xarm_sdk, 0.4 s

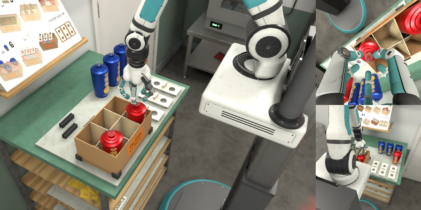R 434 99 237, 0 -1 -100, 100 0 0, 50, tips 0 -34 147, 31 -10 146, 20 27 147, -20 27 146, -31 -10 147. Base. Camera 42 810 967, 28 -67 -69, -89 -44 6
arm.set_servo_cartesian([434.2, 99.2, 237.0, 179.9, 0.4, 89.8])
arm.set_gripper_position(271)
arm.move_thumb(0.0, -33.6, 146.5)
arm.move_index(31.2, -10.0, 146.3)
arm.move_middle(19.6, 26.6, 146.5)
arm.move_ring(-19.6, 26.6, 146.5)
arm.move_little(-31.3, -10.2, 146.7)
base.move(0.0, 0.0, 0.0)

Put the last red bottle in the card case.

arm.set_servo_cartesian([471.2, 29.0, 253.8, 180.1, 0.5, 89.8])
arm.set_gripper_position(275)
arm.move_thumb(0.0, -33.5, 146.8)
arm.move_index(31.6, -10.3, 146.7)
arm.move_middle(20.1, 27.6, 146.5)
arm.move_ring(-20.1, 27.0, 146.5)
arm.move_little(-31.6, -10.4, 146.7)
